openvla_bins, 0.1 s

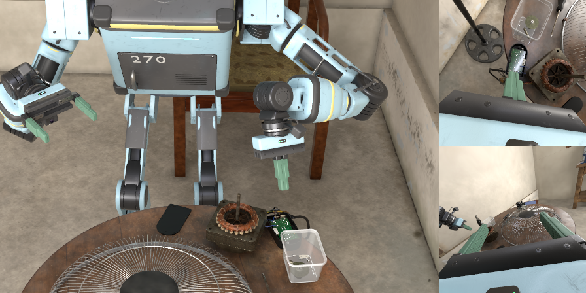R -329 -47 1521, 66 51 -55, -75 41 -52, 110. L 149 89 1627, 13 98 17, -94 17 -28, 0. Camera 1135, 3 -81 -59

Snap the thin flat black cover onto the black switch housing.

128 128 128 128 128 128 255 128 133 133 128 128 128 0
